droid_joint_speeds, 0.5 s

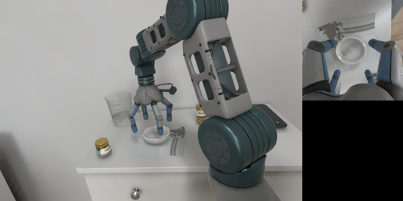R joints 38 -30 14 103 0 63 -83, 559 -152 80, 0 0 -100, 26 97 0, 125, tips 0 -72 157, 72 0 158, 0 72 158, -72 0 158. Torso joints 530. Camera 5 216 418, 77 -53 -35, -60 -79 -13

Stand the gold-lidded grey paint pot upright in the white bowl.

[-0.37, -0.01, 0.06, -0.30, 0.00, 0.24, 0.38, 0.22, 0.000, 0.000, 0.000, 0.000, 0.000, 0.000, 0.000, 0.000, 0.000, 0.000, 0.000, 0.000, 0.000]
